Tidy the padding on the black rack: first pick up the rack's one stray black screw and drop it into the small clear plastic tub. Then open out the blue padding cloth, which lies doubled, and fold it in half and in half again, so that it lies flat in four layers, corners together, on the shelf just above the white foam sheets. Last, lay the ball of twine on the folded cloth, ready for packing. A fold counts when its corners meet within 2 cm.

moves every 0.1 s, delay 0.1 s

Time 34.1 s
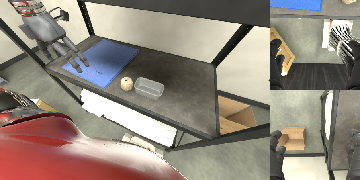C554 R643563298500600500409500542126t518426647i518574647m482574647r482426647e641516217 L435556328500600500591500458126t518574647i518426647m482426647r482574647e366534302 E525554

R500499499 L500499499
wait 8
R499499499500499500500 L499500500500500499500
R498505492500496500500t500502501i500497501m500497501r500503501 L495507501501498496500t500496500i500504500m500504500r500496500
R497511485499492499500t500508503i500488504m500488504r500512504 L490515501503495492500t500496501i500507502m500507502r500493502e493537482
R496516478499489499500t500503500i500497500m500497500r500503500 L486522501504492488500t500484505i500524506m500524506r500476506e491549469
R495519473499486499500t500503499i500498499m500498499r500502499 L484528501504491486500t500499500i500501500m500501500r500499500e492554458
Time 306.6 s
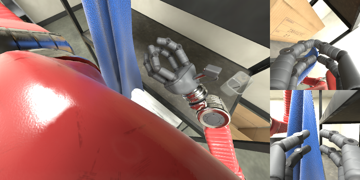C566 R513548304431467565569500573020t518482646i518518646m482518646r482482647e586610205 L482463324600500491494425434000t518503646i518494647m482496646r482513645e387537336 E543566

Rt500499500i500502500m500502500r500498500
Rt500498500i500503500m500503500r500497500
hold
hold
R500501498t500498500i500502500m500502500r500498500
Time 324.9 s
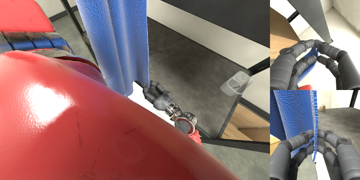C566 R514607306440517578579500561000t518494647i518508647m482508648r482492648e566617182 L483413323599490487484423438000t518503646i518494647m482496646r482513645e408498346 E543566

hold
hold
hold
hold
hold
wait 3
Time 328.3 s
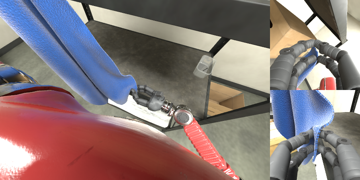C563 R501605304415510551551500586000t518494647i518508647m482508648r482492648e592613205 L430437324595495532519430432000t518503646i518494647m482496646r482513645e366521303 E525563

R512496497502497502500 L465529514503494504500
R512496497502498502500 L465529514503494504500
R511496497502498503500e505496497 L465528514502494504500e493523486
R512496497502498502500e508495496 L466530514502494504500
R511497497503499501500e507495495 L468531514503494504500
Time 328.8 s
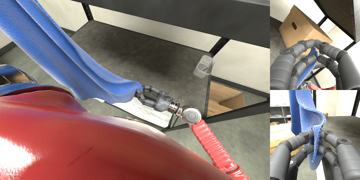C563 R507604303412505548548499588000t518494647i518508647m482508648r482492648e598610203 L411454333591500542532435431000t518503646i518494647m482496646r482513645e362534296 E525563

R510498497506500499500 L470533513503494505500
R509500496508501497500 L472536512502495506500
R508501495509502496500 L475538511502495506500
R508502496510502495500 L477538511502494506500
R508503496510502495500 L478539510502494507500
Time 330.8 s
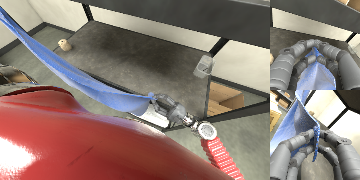C563 R526609295422505563544432559000t519494647i518507647m482508648r482493648e597604180 L369542358565528571576467444000t518503646i518494647m482496647r482512645e369578266 E525563

R510498497503503492500 L500542508498498504500
R509499498503503493500 L501541508498498504500
R509499498503503493500 L501543508498498504500
R510498497503503493500 L500542508498498504500
R510497497504502492500 L500541508498498504500
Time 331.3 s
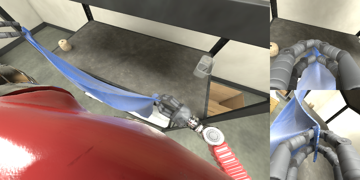C563 R531609294427512567536423553000t519494647i518507647m482508648r482493648e601600177 L369566362560535572580471447000t518503646i518494647m482496647r482512645e375587262 E525563

R510498497504503492500 L501542508498498505500
R509498497503503493500 L501542508498498505500
R509499497503503493500 L500542508498498504500
R509498498503503492500 L500542508498498504500
R509498498503502493500 L501540508498498504500r500460473
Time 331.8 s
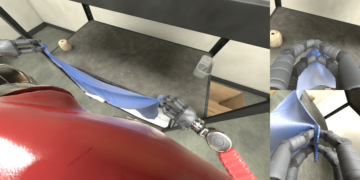C563 R536609293433518572527415546000t518494647i518507647m482508648r482493648e605595174 L369589367555542572584475451000t518503646i518494647m482496647r482512645e380593260 E525563

R508498498503502494500 L501535506499498504500
R506499498502502495500 L500526504499498503500
L500514502
hold
R500498500
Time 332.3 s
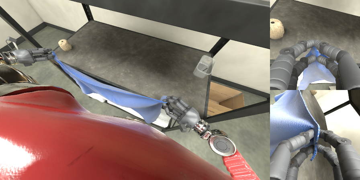C563 R539609292436520574522413543000t518494647i518507647m482508648r482495647e605593172 L370601369551545573586478453000t518503646i518494647m482496647r482512645e383596259 E525563

hold
hold
hold
hold
hold
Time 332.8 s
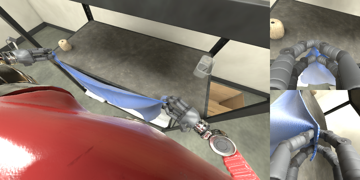C563 R539608292436520574522413543000t518494647i518507647m482507648r482495647e605593172 L370601369551545573586478453000t518503646i518494647m482496647r482512645e382596259 E525563

hold
hold
hold
R502499499 L494499503
R504499498 L488499505
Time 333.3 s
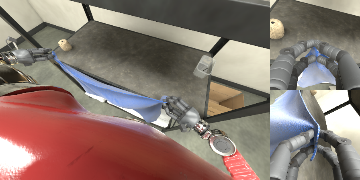C563 R539608292436520574522413543000t518494647i518507647m482507648r482495647e606593172 L369601369551545573586478453000t518503646i518494647m482496647r482512645e382595260 E525563

R504499498 L486499506
R504499498 L488498505
L493498503
L497499501
hold
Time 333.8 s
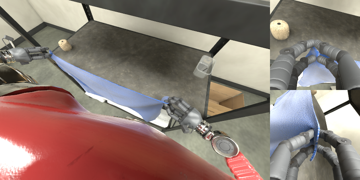C563 R540609292436520574522413543000t518494647i518507647m482507648r482495647e607591172 L364601371552545573586478453000t518503646i518494647m482496647r482512645e380593263 E525563

hold
L500498500
hold
hold
hold
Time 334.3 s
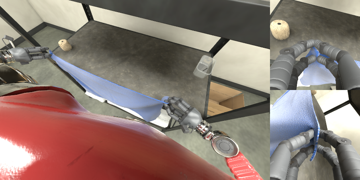C563 R540609292436520574522413543000t518494647i518507647m482507648r482495647e607591172 L364601371551545573586478453000t518503646i518494647m482496647r482512645e380593263 E525563

hold
hold
hold
hold
hold
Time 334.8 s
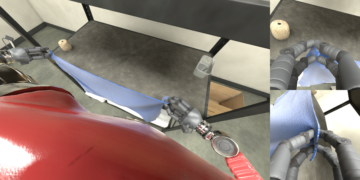C563 R540609292436520574522413543000t518494647i518507647m482507648r482495647e607591172 L364601371551545573586478453000t518503646i518494647m482496647r482512645e380593263 E525563

hold
R504497507502503499500 L504498508500499502500
R507497514503507498500 L508498517500499504500
R508497518504509498500 L511498521500499505500
R508497518504509498500 L510498520500499505500
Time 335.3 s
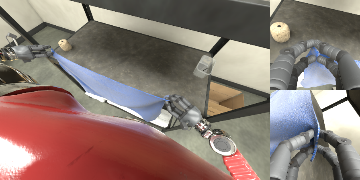C563 R543608297443519580524411538000t518494647i518507647m482506647r482495647e602595172 L367601377548547574587482455000t518503646i518494647m482496647r482512645e379593266 E525563

R508496518503509498500m500455464 L510497519500498505500
R508496517503509497500 L510497520500498505500
R508496516503509496500 L510497519500499504500
R509496516502509496500 L510497517500499504500
R509497515501509496500 L509496516500499503500
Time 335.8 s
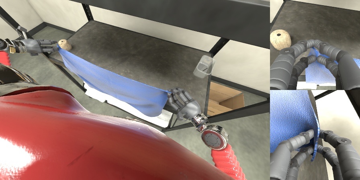C563 R548607306457517589524407529000t518494647i518507647m482506647r482495647e586606174 L372600388543551574589489457000t518503646i518494647m482496647r482512645e379591271 E525563

R509497514501509496500 L509496516500499503500
R507496512501508496500 L508497514500499503500
R506496511501507496500 L507498512e501500509
R504497506 L504498507500500501500e502501507
R502499502501502499500 L501498502500500501500
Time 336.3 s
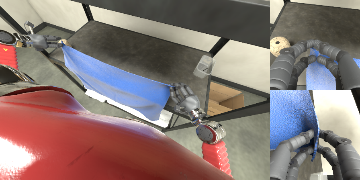C563 R552606313470518594521406525000t518494647i518507647m482506647r482495647e572612177 L376600394540553575590492458000t518503646i518494647m482496647r482512645e379590276 E525563

hold
L500499499
R499498500
hold
hold
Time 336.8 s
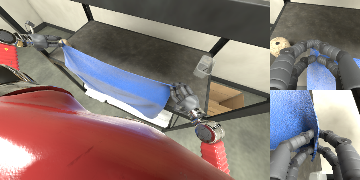C563 R552606313471518594521405525000t518494647i518507647m482506647r482495647e571612177 L376600394539553575590493458000t518503646i518494647m482496647r482512645e379590276 E525563

hold
hold
hold
hold
hold
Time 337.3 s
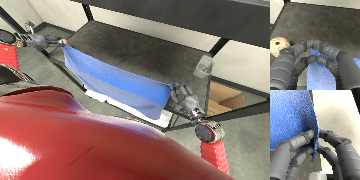C563 R552606313471518594521405525000t518494647i518507647m482506647r482495647e571612177 L376600394539553575590493458000t518503646i518494647m482496647r482512645e379590276 E525563

hold
hold
hold
hold
hold
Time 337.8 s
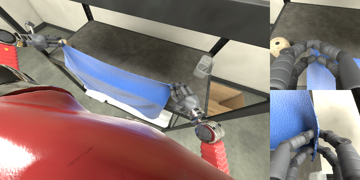C563 R552606313471518594521405525000t518494647i518507647m482506647r482495647e571612177 L376600394539553575590493458000t518503646i518494647m482496647r482512645e379590276 E525563

hold
hold
hold
hold
hold
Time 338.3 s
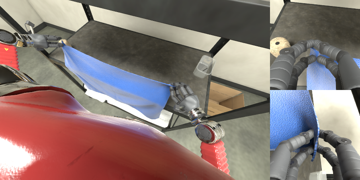C563 R552606313471518594521405525000t518494647i518507647m482506647r482495647e571612177 L376600394539553575590493458000t518503646i518494647m482496647r482512645e379590276 E525563

hold
hold
hold
hold
hold
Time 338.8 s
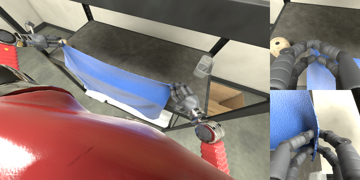C563 R552606313471518594521405525000t518494647i518507647m482506647r482495647e571612177 L376600394539553575590493458000t518503646i518494647m482496647r482512645e379590276 E525563

hold
hold
hold
hold
hold
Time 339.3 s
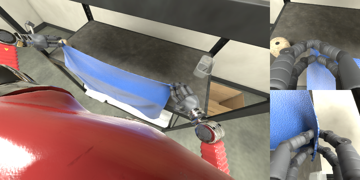C563 R552606313471518594521405525000t518494647i518507647m482506647r482495647e571612177 L376600394539553575590493458000t518503646i518494647m482496647r482512645e379590276 E525563

hold
hold
hold
hold
hold
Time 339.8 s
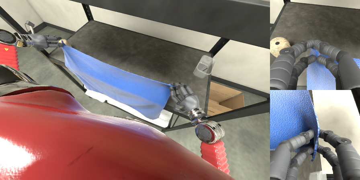C563 R552606313471518594521405525000t518494647i518507647m482506647r482495647e571612177 L376600394539553575590493458000t518503646i518494647m482496647r482512645e379590276 E525563

hold
hold
hold
hold
hold
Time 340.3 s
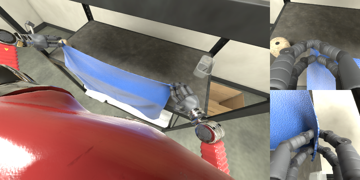C563 R552606313471518594521405525000t518494647i518507647m482506647r482495647e571612177 L376600394539553575590493458000t518503646i518494647m482496647r482512645e379590276 E525563

hold
hold
hold
hold
hold
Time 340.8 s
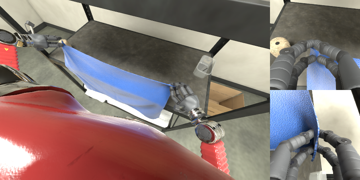C563 R552606313471518594521405525000t518494647i518507647m482506647r482495647e571612177 L376600394539553575590493458000t518503646i518494647m482496647r482512645e379590276 E525563

L500498500
R501495500e509495500 L500494500e495492497
R501487500e516486500 L500487500e491479494
R500479499e518477501 L500479500e489470494
R500474499e516475501 L500474500e490467495
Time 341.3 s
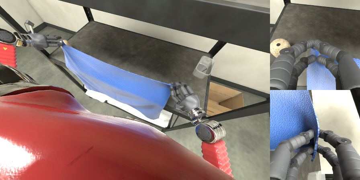C563 R552605313471518594521405525000t518494647i518507647m482506647r482495647e576611178 L376599395539553575590493458000t518503646i518494647m482496647r482512645e375587274 E525563

R500474500e513476502 L500474500e492469496
R501475500e511476502 L500475500e494471497
R500478499e509477500 L500478500e496474497
R500478499e508478501 L500479500e496475498
R500479500e508478501 L500479500e496476498
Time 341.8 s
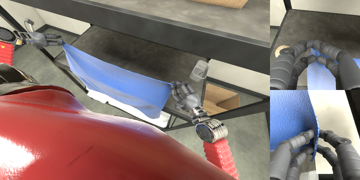C563 R552604314471518594521405525000t518494647i518507647m482506647r482495647e582610179 L376598396539553575590493458000t518503646i518494647m482496647r482512645e372583274 E525563

R501482500e509477501 L500481500e497476498
R501487500e510477500 L500487500e498479497
Re508486500 Le499488498
hold
L499499499
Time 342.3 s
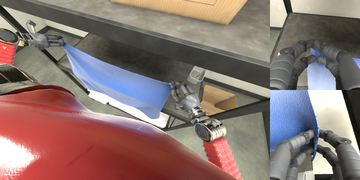C563 R552606314471518594521405525000t518494647i518507647m482506647r482495647e586609180 L377600396539553575590493458000t518503646i518494647m482496647r482512645e372581273 E525563

hold
R500498499
hold
hold
hold
hold
